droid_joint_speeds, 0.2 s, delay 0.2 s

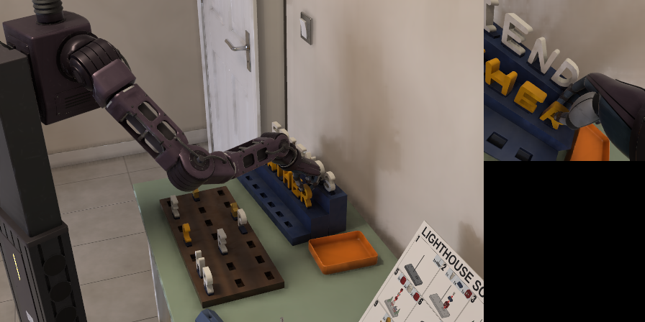R joints 16 42 -19 79 31 -47 31, 532 -356 130, 8 8 -99, 96 -29 5, 8, tips 12 30 104, 20 51 105, 5 51 105, -9 36 47, -18 35 43. Torso joints 808. Base. Camera -541 -1447 1063, 54 69 -48, 77 -64 -4

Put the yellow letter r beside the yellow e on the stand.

[0.00, 0.00, 0.00, 0.01, -0.01, -0.01, 0.01, 0.79, 0.000, -0.033, 0.002, 0.000, 0.029, 0.001, 0.001, 0.029, 0.001, 0.000, 0.000, 0.000, 0.000, 0.000, 0.000, 0.000, 0.000, 0.000, 0.00]
